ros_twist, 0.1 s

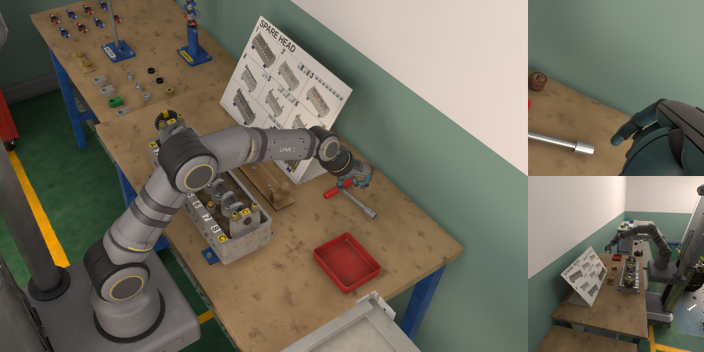R 636 -28 130, 4 11 -99, 92 -40 -1, 27, tips 13 12 105, 13 67 105, 6 36 62. Base. Camera -60 -666 1101, 39 58 -72, 83 -55 2

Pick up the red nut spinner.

twist: {linear: {x: 0.147, y: -0.031, z: -0.153}, angular: {x: -0.27, y: 0.06, z: 1.09}}
gripper: {position: 0.027}
thumb: {thumb_x: 0.000, thumb_y: 0.000, thumb_z: 0.000}
index: {index_x: 0.000, index_y: 0.000, index_z: 0.000}
middle: {middle_x: 0.000, middle_y: 0.000, middle_z: 0.000}
cmd_vel: {linear: {x: 0.000, y: 0.000}, angular: {z: 0.00}}
